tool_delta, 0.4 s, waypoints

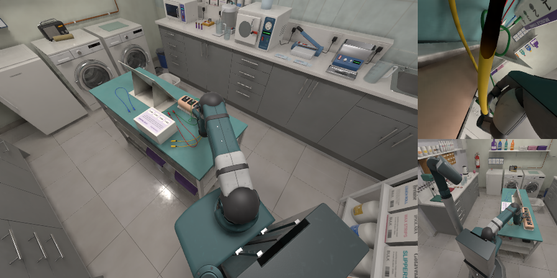R -45 691 818, 40 -9 91, -92 -3 40, 1, tips 17 34 107, 19 54 108, 7 45 63. Base. Head -31 53. Camera 812, 0 80 60, 100 0 0

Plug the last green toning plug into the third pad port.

R502499500500500500499t500507496i502490494 B500500500
